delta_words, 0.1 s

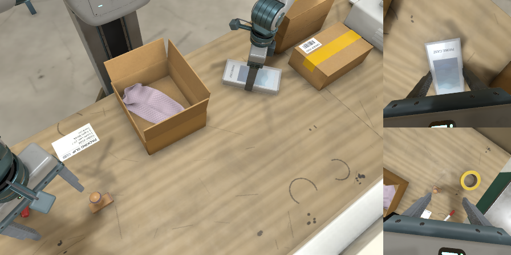R -266 568 136, 1 100 0, -57 1 -82, 100. L 195 790 635, 0 100 0, 26 0 97, 87. Camera 809, -1 88 48, 100 1 0

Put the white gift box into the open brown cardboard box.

R right 0 L up 3 tipaway 0 close 6
